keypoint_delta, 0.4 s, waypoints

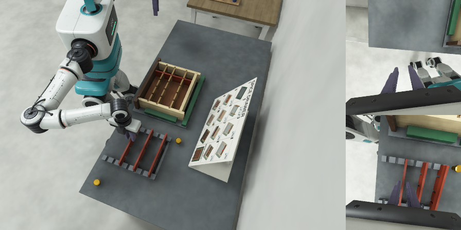R -199 946 432, 0 100 0, 94 0 -35, 20. L -100 825 1217, 0 100 0, -13 0 -99, 34. Base. Camera 1021, 0 86 51, 100 0 0

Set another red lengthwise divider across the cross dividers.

R500530500 B500500500
